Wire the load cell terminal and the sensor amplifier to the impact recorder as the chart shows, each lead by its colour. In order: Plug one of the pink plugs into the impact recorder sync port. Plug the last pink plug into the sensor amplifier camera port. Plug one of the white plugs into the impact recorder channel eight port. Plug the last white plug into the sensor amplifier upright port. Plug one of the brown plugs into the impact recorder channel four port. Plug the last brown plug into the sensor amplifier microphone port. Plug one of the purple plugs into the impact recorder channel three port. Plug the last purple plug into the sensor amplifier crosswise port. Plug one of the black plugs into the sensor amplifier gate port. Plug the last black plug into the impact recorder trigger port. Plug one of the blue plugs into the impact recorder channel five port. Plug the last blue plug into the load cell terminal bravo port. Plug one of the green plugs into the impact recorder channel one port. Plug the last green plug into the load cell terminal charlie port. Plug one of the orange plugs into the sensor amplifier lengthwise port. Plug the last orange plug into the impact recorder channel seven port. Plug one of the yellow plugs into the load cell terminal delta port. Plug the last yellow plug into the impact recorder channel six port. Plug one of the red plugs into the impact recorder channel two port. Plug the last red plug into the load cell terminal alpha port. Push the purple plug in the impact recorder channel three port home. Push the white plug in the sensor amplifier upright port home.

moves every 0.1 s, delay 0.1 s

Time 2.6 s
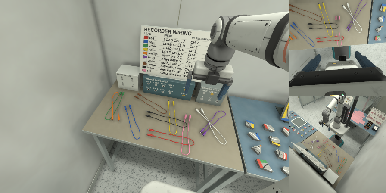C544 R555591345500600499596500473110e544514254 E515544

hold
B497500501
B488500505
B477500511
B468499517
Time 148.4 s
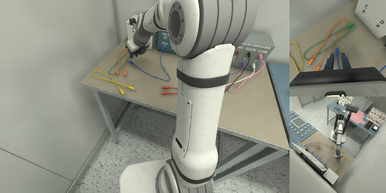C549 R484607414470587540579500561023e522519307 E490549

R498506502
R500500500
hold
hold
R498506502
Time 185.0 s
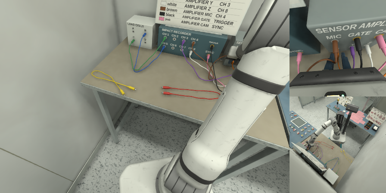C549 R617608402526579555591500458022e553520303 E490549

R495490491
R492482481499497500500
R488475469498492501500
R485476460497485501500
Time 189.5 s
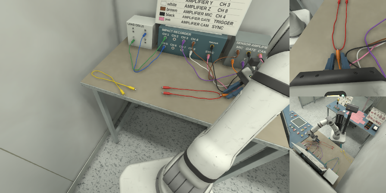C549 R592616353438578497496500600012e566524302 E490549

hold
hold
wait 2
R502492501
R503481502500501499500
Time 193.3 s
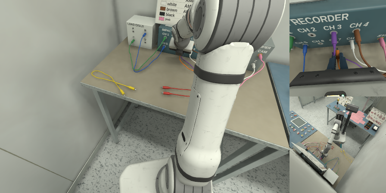C549 R551608424523580555592500461011e532519308 E490549

R499500500
hold
R500499501
R503499504501500499500
R506499508
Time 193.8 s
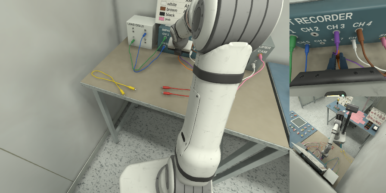C549 R550608424523580555592500462011e532520309 E490549

R507499510501500500500
R506500509
R504500508
R503500508
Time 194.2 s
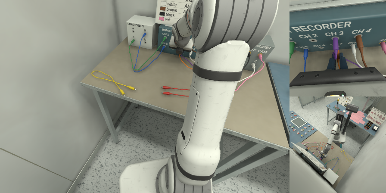C549 R553608428523579556592500462011e533521312 E490549

R503501508
R504501509
R505502510
R505502511
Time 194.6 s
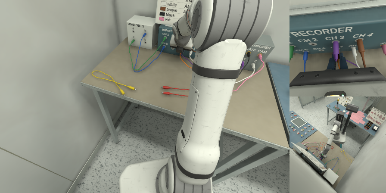C549 R554608430523580556592500462011e534522314 E490549

R505502511
R503502507
R502501502
R500501498
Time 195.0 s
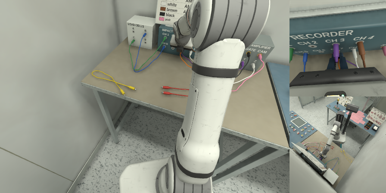C549 R554608431523579556592500462011e534522314 E490549

R500501497
hold
hold
R500501499
R501501501
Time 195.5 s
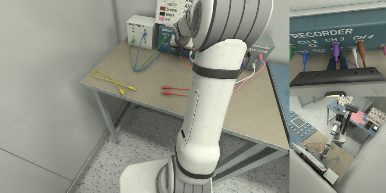C549 R554608430523579557592500462011e534521313 E490549

R502502502
R502502503
R502502504
hold
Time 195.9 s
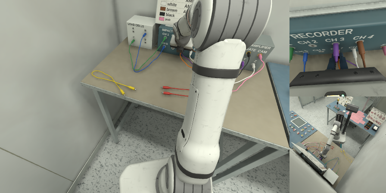C549 R554608431523579557592500462011e534522314 E490549

hold
R502503504500500500511
hold
hold
R501501502
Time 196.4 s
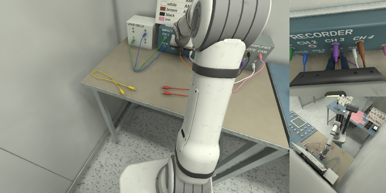C549 R554608431523579557592500462022e534522314 E490549

R499496498
R497490492
R490482483500496500500
R481476475499488500500
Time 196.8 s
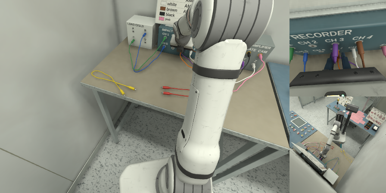C549 R553606428523579557593500462022e533520309 E490549

R479478475498483500500
R482487482498483500500
R485495489498483501500
R485496491498483501500
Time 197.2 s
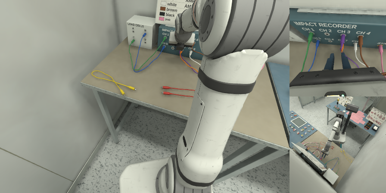C549 R545598420509580559599499485022e533516299 E490549

R486496491499484500500
R486497491499484500500
R486497491498483500500
R486497491498483500500
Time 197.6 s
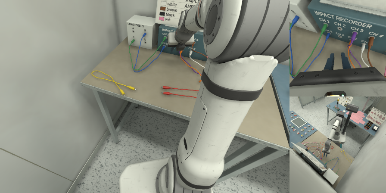C549 R539597416494582558600500509022e533515295 E490549

R484497490499479500500
R479498486498473499500
R475498483498469499500
R475498483499467499500
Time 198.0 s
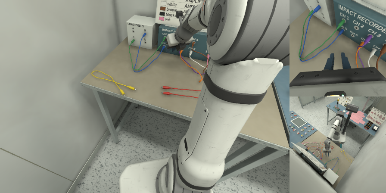C549 R531596411476583550590500543022e533515294 E490549

R476498483499466499500
R477500483499466499500
R477501483499467499500
R478502483499467499500
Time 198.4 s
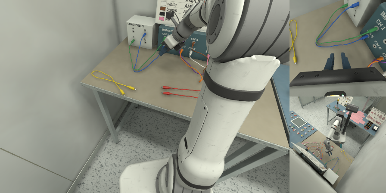C549 R520595403456584531558500582022e534516298 E490549

R478502483499467499500
R479503484500467500500
R480503484500467500500
R481504484500467500500
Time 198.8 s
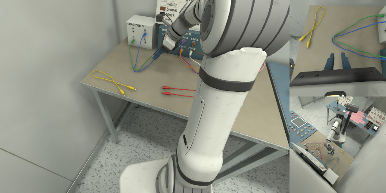C549 R510596396447585506511500599022e533518305 E490549

R480505484499467500500
R481504484499467500500
R481504484500467500500
R480504483500467501500
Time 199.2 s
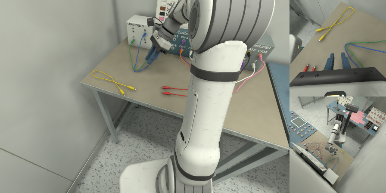C549 R502598389451585479462500592022e530521313 E490549

R480503483499468501500
R480503483499468501500
R479503482499467501500
R478503482499467501500
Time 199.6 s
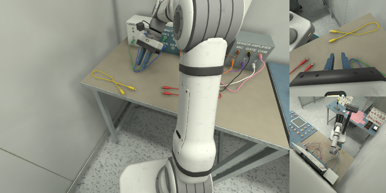C549 R493599382466584458422500563022e523524318 E490549

R477502482498468501500
R476501481497468500500
R475501480497467500500
R474501480497468500500
